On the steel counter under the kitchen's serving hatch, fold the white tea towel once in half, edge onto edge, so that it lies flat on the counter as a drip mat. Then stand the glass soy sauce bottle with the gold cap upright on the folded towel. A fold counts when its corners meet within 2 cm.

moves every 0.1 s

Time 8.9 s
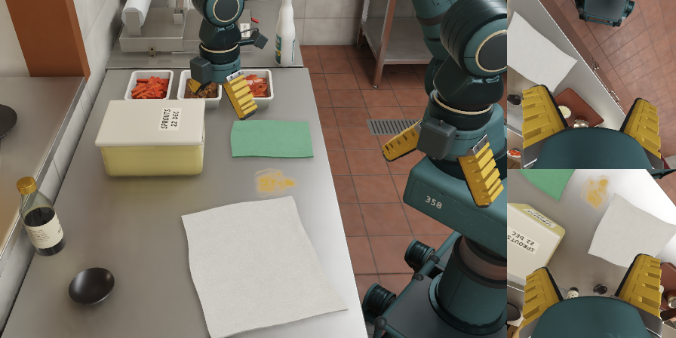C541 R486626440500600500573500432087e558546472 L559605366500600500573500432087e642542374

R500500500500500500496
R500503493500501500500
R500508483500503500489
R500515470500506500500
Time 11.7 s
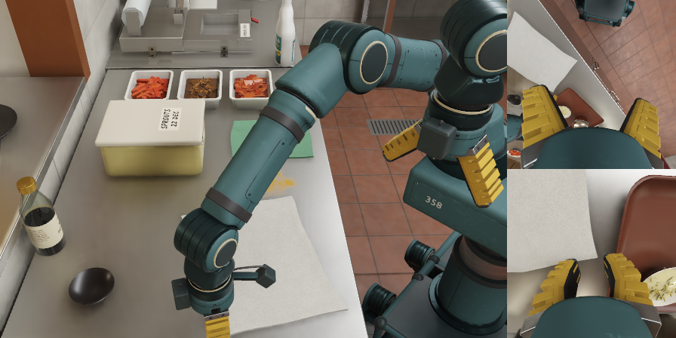C541 R485678360500600500528500404036e536588414 L559605366500600500573500432087e642542374

R499518506
R499517506
R500513505
R500509502
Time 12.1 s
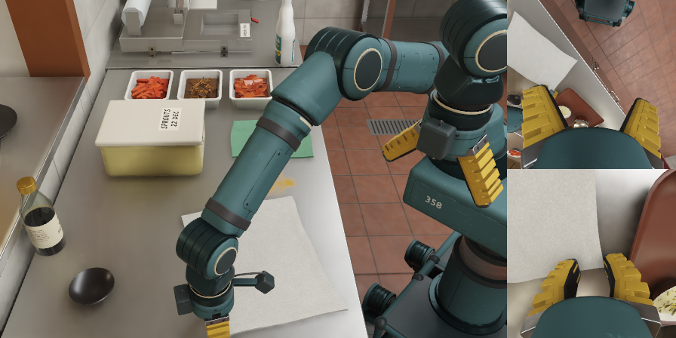C541 R485684362500600500528500404036e534591414 L559605366500600500573500432087e642542374

R500506500
R500504500
R500504500
hold
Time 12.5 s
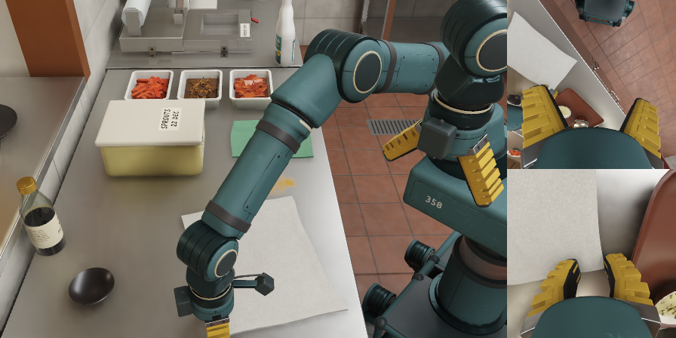C541 R485685362500600500528500404036e534591414 L560605366500600500573500432087e642542374

hold
R500503500500500500490
R500503501500500500490
R500503503499500500490
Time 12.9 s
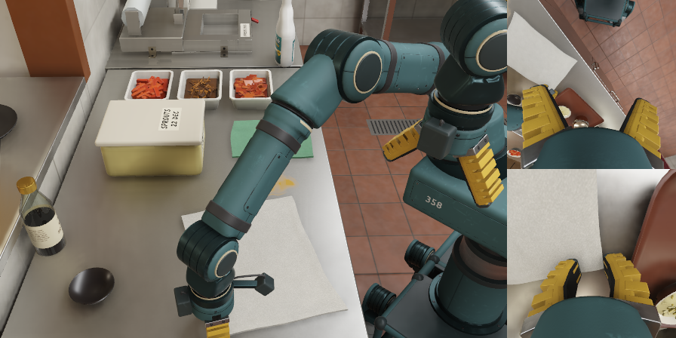C541 R485685362499600500528501404030e534591414 L560605366500600500573500432087e642542374

R499503506
R499503506500500499490
R498503506500500499490
R498503506500500500490
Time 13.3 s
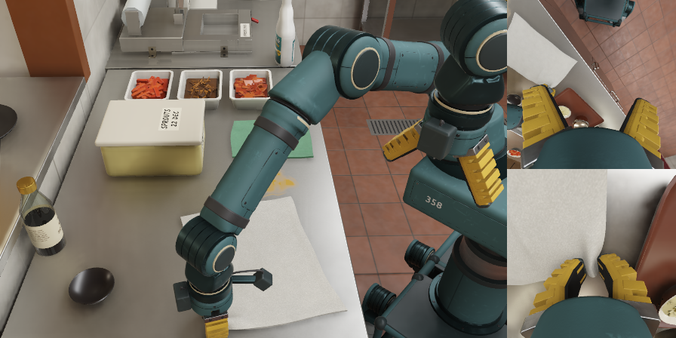C541 R484685364500600500528500404019e533591415 L560605366500600500573500432087e642542374

R499503504500500500490
R499503502500500500490
R500503500500500499493
R500502500500500499494
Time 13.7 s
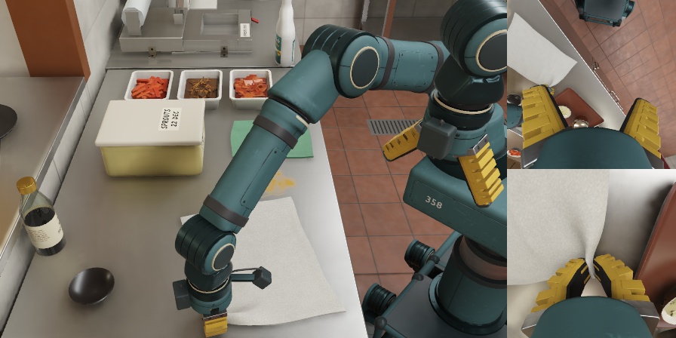C541 R484686365500600500528500404006e533590415 L559605366500600500573500432087e642542374

hold
hold
R500494502
R499484505
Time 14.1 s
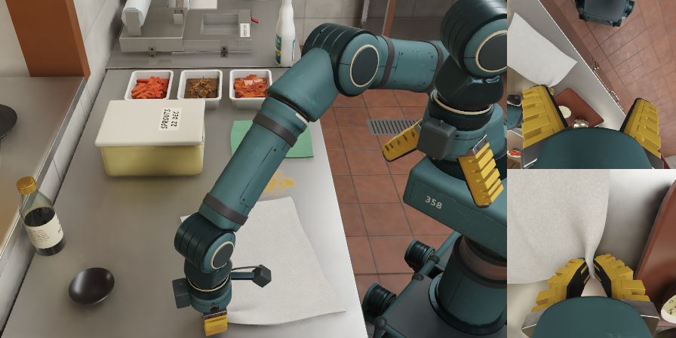C541 R484684366500600500528500404006e533590416 L559605366500600500573500432087e642542374

R497472510
R496463516
R494462522
R491465528
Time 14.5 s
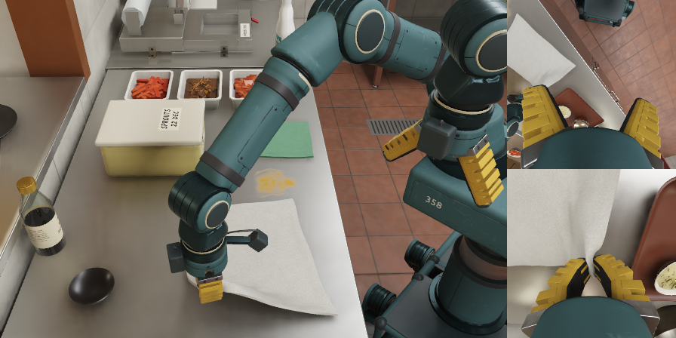C541 R482669373500600500528500404006e535580422 L559605366500600500573500432087e642542374

R490471534500500500500
R489476537
R488482541
R487489543
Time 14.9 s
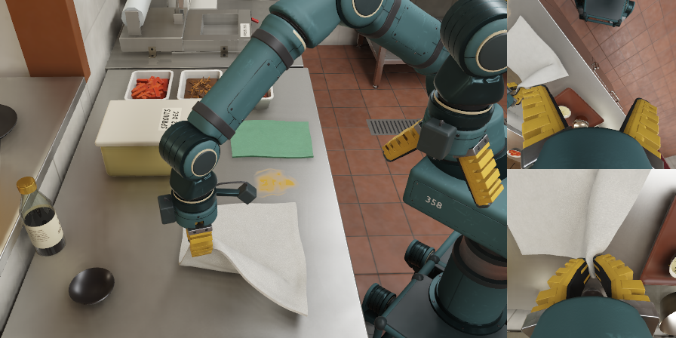C541 R477660389500600500528500404006e536571433 L559605366500600500573500432087e642542374

R488498542
R490503537
R492505529
R494504520
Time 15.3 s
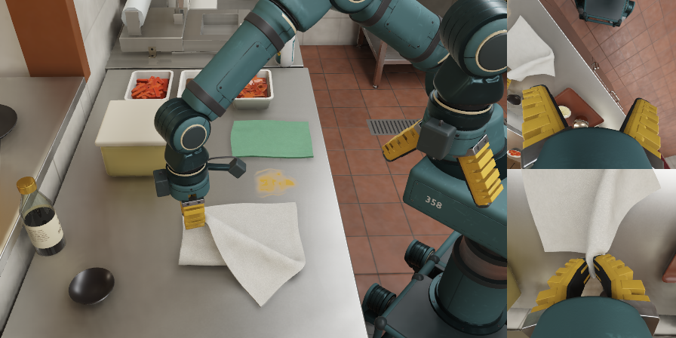C541 R473661404500600500528500404006e534569442 L559605366500600500573500432087e642542374

R497503510
hold
hold
hold
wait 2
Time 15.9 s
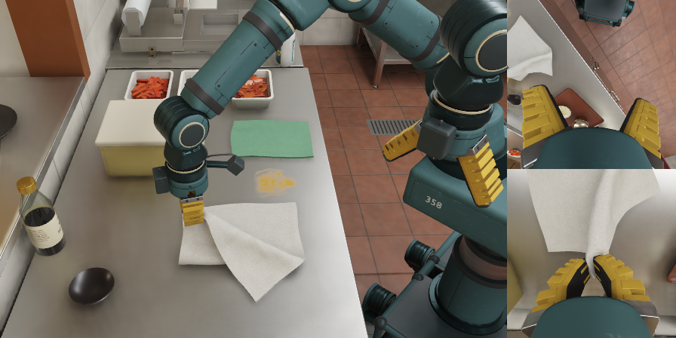C541 R472661405500600500528500404006e534569443 L559605366500600500573500432087e642542374

R498503507497502499500
R495508515494503499500
R492514524490505498500
R491520527488506498500
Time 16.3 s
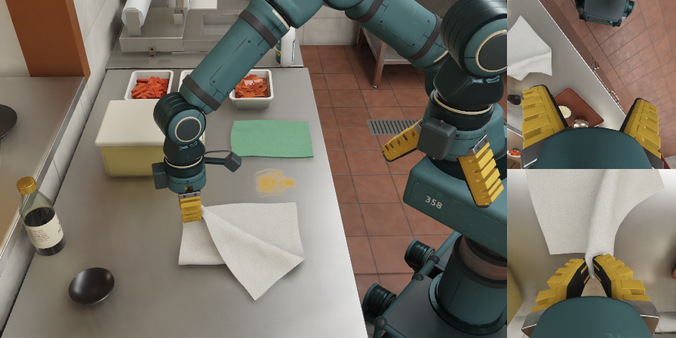C541 R471664410502600492524492403006e532570448 L559605366500600500573500432087e642542374

R490525527486506497500
R491528523486506497500
R492526517488506498500
R495523511491504498500
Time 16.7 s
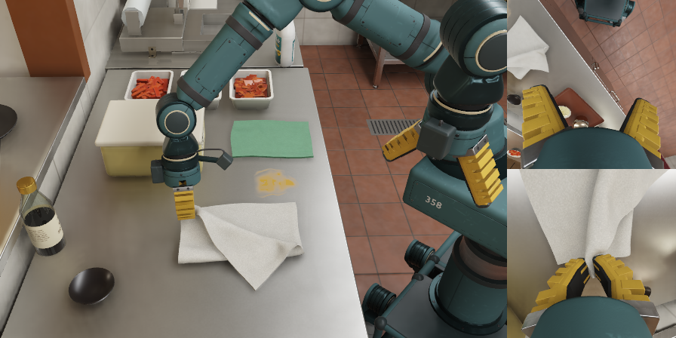C541 R467675420504596474515473405006e526576460 L559605366500600500573500432087e642542374

R497518507493503499500
R497512504495502499516
R499507502497502500500
hold
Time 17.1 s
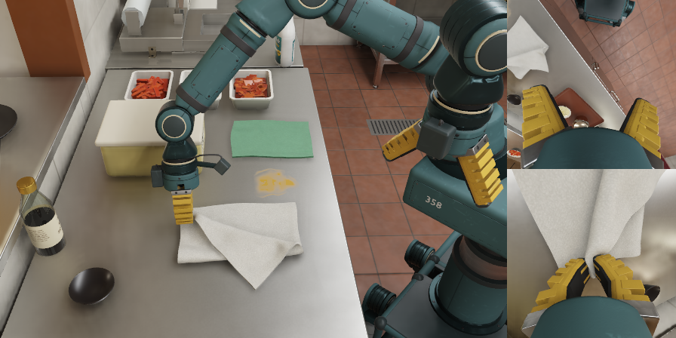C541 R466681422504594466511466407006e523581464 L559605366500600500573500432087e642542374

R500500500
hold
hold
R500500501
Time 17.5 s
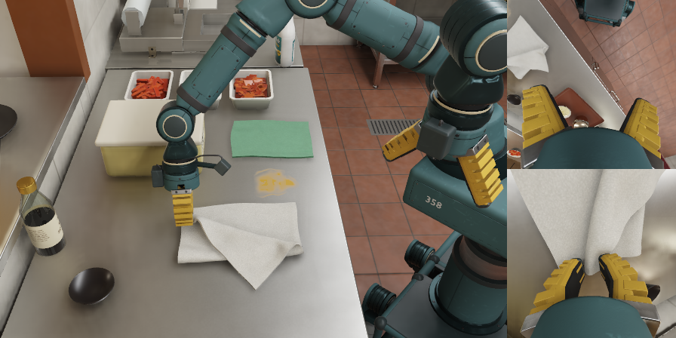C541 R466681422504594466511466407024e524581464 L559605366500600500573500432087e642542374

R500500503504500500500
R500500506508500500500
R499500509513499501500
R499498512516499502500
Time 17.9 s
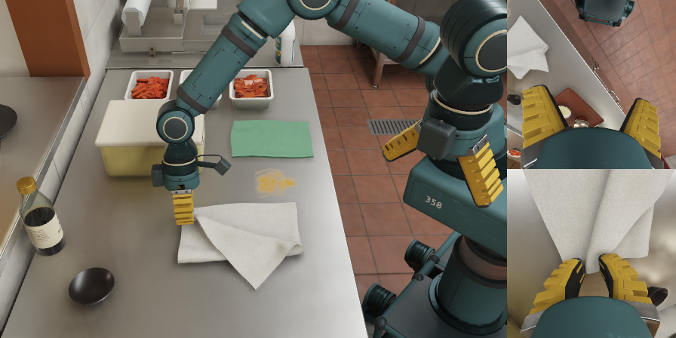C541 R466681425503597476511476404024e524579460 L559605366500600500573500432087e642542374

R500490512517500503500
R503481510516501502503
R509471503512503501500
R514468494507505501504
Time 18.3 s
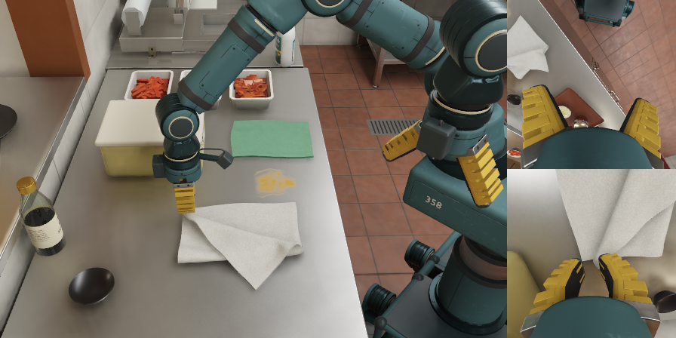C541 R467674428500600497510497401024e529573452 L559605366500600500573500432087e642542374

R516478486503511500500
R518491480502516500503
R518500477501518499500
R519501476500519500500
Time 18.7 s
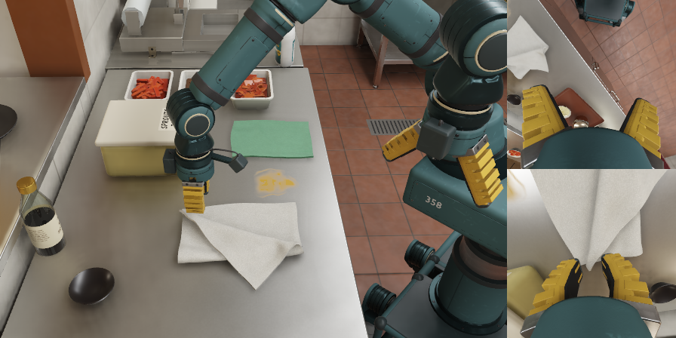C541 R474668421500600500490500400031e535566447 L559605366500600500573500432087e642542374

R519502476500519500500
R519502476500519500500
R519502476500519500500
R519502476500519500500
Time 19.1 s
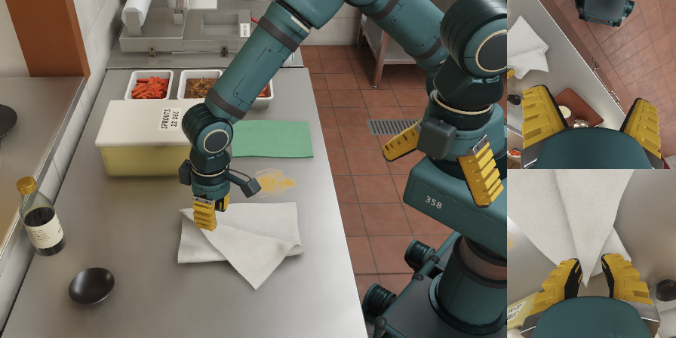C541 R482669411500600500463500407031e539564439 L559605366500600500573500432087e642542374

R519501476500519500500
R519501477500518500503
R519502477500518500500
R519502476500519499504
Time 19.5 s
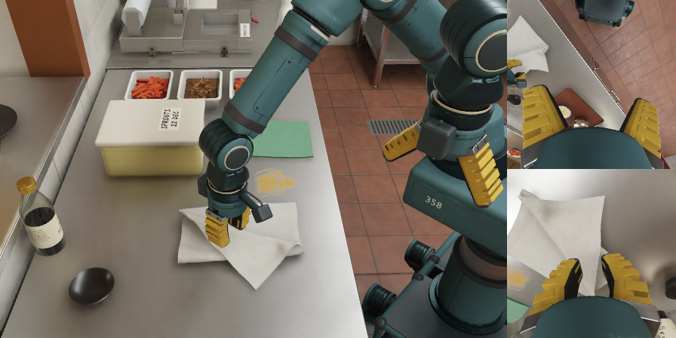C541 R491670401500600500439500421031e544563432 L559605366500600500573500432087e642542374

R519503476500519500500
R518504477500517500500
R519509478500511500500
R519514480500505500500
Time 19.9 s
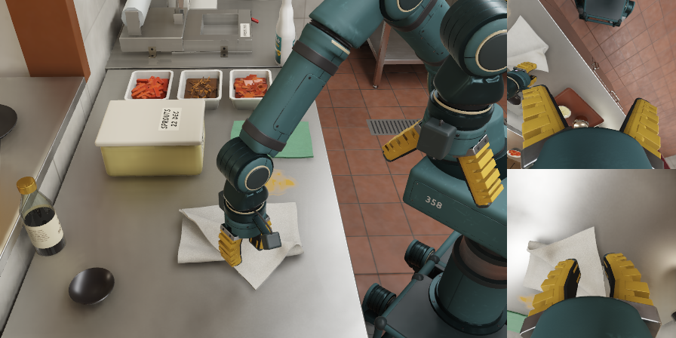C541 R498672391500600500422500437036e549563424 L559605366500600500573500432087e642542374

R516515485
R511511489
R505505495
R502502499
